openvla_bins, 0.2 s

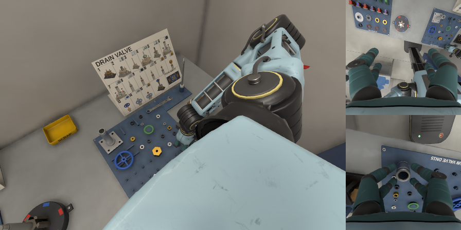R 56 125 714, 0 53 85, -63 65 -41, 28, tips 19 -22 131, 19 22 131, -19 22 131, -19 -22 131. L -417 88 46, 0 53 85, 61 -67 42, 100, tips 19 58 131, 19 -58 131, -19 -58 131, -19 58 131. Base. Head -52 58. Camera 726, 0 -53 -85

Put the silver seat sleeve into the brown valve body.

128 128 127 128 128 128 40 128 132 128 128 123 128 128 123 128 128 133 128 128 128 128 128 128 128 227 128 128 128 128 128 128 128 128 128 128 128 128 128 128 128 128 128
